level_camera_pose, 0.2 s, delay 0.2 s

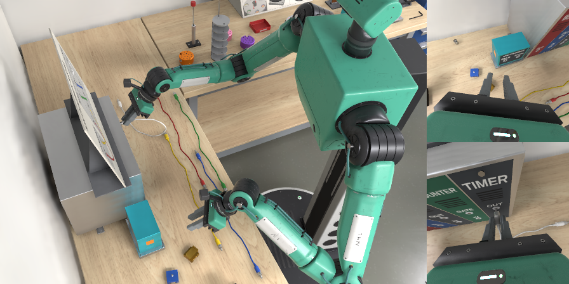R -275 1204 1031, -61 75 -27, -40 1 92, 13. L -19 1155 597, -68 73 -3, 5 8 100, 25. Base. Camera 1327, 3 79 61, 100 -4 0
R431801508439575473460501592013 L495789399432573497505508600025 B500500500

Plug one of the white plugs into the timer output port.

R428801506439574473460501592000
